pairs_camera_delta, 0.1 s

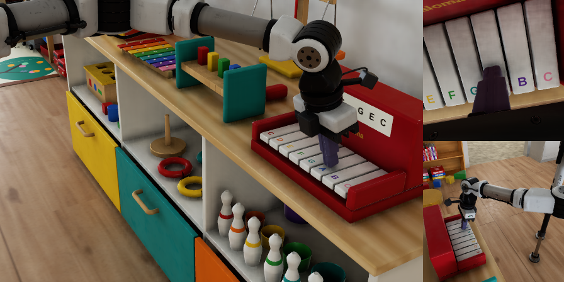R 212 31 983, 22 80 56, 50 40 -77, 0. Camera 551, 0 -88 -47

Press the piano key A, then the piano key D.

position x=+1 y=+10 z=+5
